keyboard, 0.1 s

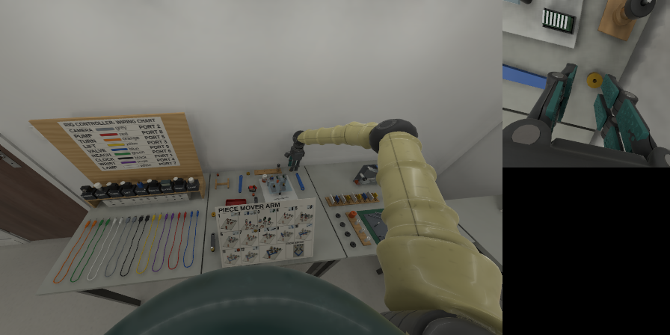R 282 796 806, -1 100 0, -12 0 99, 36. Base. Head -5 45. Camera 853, 0 71 71, 100 0 0

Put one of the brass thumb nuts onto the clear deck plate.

> f1 w1
